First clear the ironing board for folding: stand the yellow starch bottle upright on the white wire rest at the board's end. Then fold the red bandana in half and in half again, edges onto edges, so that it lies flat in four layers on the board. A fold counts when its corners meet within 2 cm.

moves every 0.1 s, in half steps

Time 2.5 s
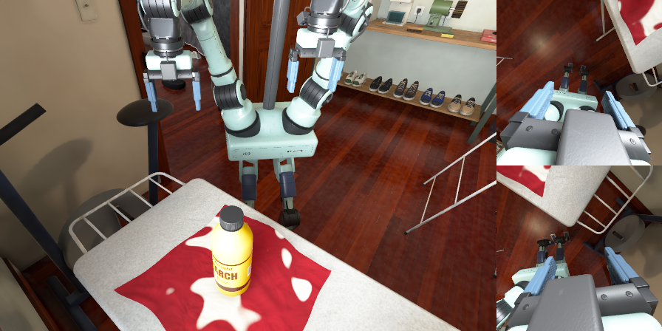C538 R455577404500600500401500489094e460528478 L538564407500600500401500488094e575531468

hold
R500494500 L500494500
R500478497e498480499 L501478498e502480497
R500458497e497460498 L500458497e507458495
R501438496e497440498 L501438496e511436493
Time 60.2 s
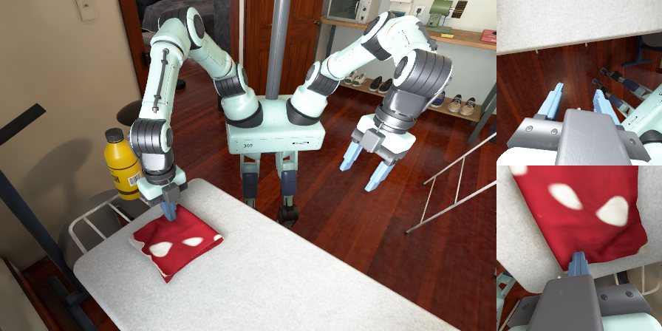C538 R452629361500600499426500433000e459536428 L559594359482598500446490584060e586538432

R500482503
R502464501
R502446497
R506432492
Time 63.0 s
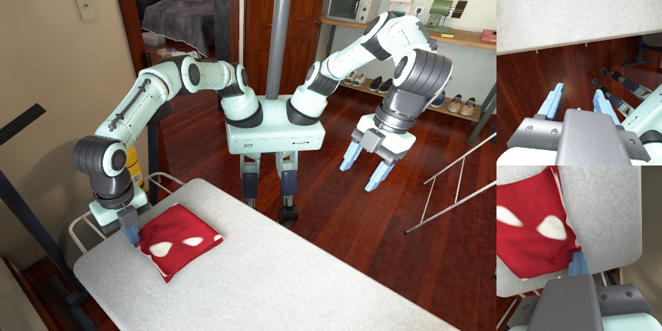C538 R435628343500600500426500432000e456560414 L559594359482598500446491584060e586538432

R502454501
R502446501
R502452501
R502468501
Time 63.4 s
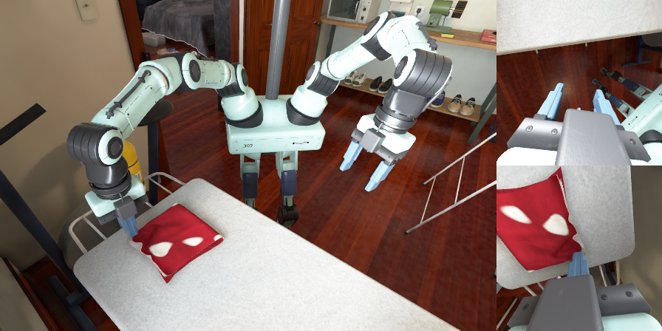C538 R435621343500600500426500432000e457557415 L559594359482598500446490584060e586538432

hold
hold
hold
hold
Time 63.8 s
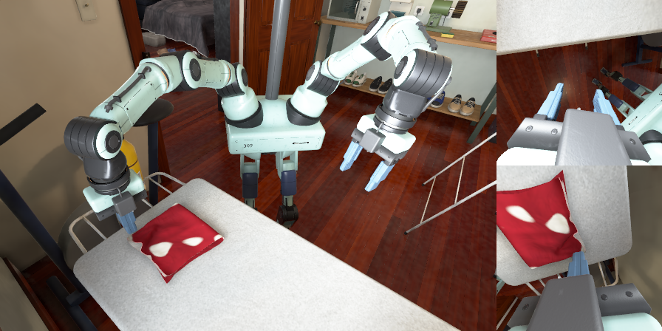C538 R435619343500600500426500432000e457557415 L559594359482598500446490584060e586538432

R509494505499498502510
R521484512498498503521
R543468523496496505500
R560456537493496505518
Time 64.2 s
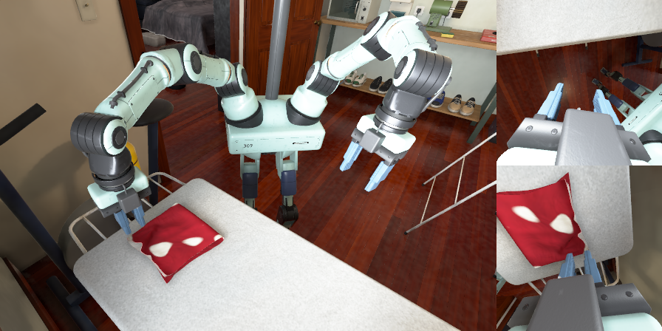C538 R437618344499600500427499432021e458552417 L559594359482598500446490584060e586538432

R576444546492494507500
R585438554491494508515
R593438560491492508500
R596440565492492507509
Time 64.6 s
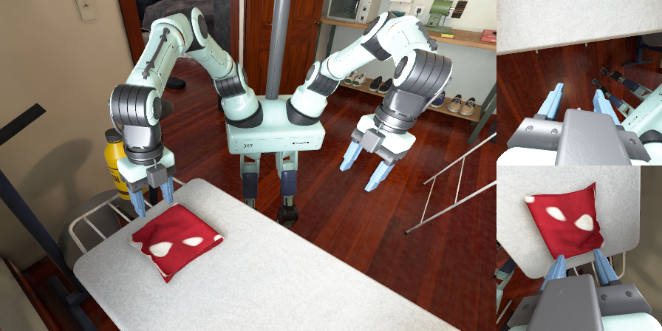C538 R449609351495600495429493430054e462534428 L559594359482598500446490584060e586538432

R599446572493492505500
R601452579496492505510
R603456583498492503500
R603458586498492503509
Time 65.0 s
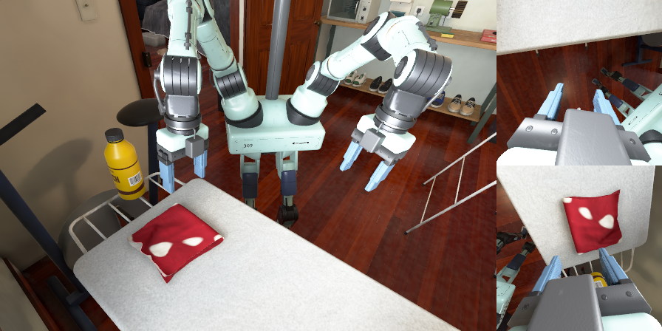C538 R466600364492599491433488427073e465522441 L559594359482598500446490584060e586538432

R605458587499492502500
R603458586499492502510
R600460583499492502500
R591464579
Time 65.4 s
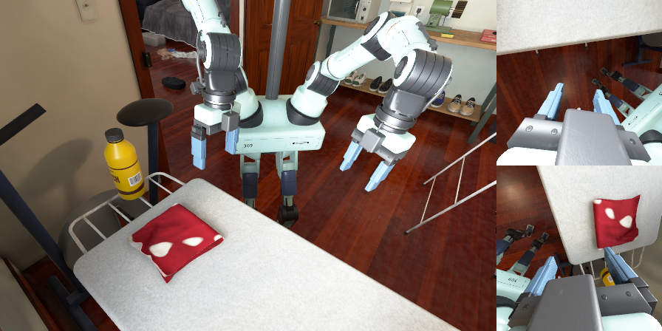C538 R483593377491599489436486424092e466516452 L559594359482598500446490584060e586538432

R573470562499494502500
R554478547
R532488527
hold
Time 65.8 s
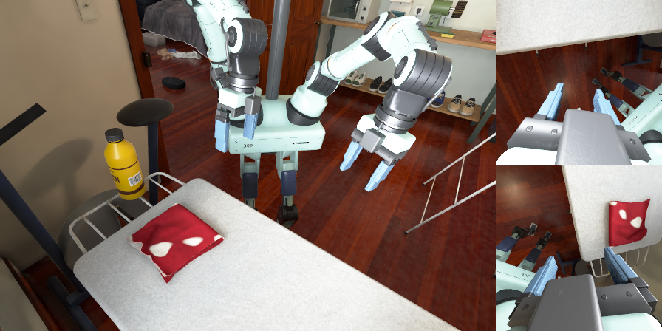C538 R493589385491599488438485423092e466514458 L559594359482598500446490584060e586538432

hold
hold
hold
hold
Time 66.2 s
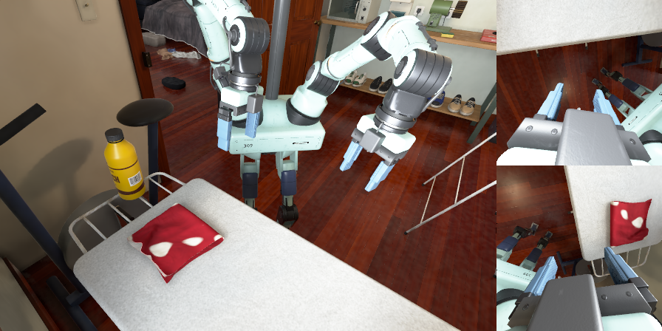C538 R493589386491599488438485423092e466514458 L559594359482598500446490584060e586538432

R500500500
hold
hold
hold
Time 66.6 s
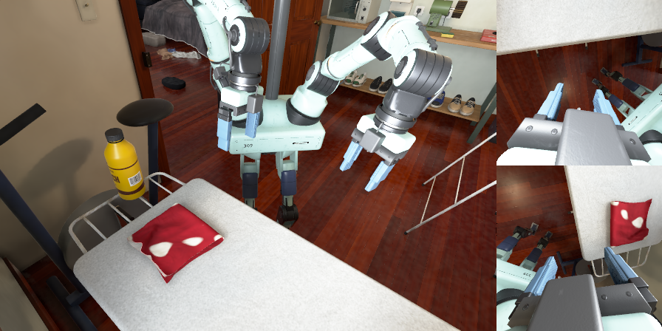C538 R493589386491599488438485423092e466514458 L559594359482598500446491584060e586538432

hold
hold
hold
hold
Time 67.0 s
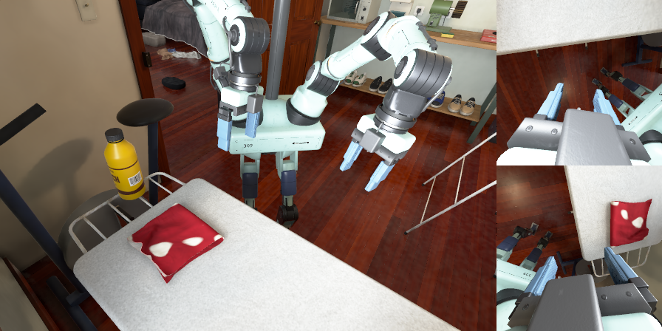C538 R493589386491599488438485423092e466514458 L559594359482598500446490584060e586538432

hold
hold
hold
hold
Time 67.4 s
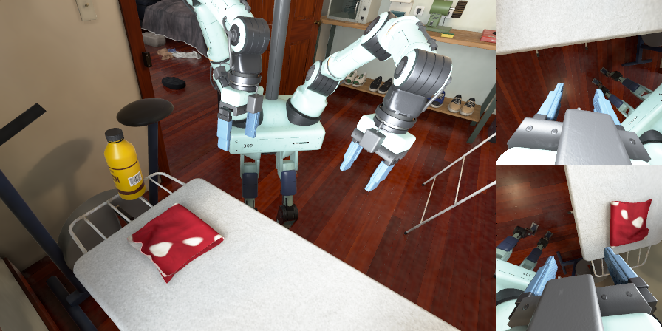C538 R493589386491599488438485423092e466514458 L559594359482598500446490584060e586538432

done
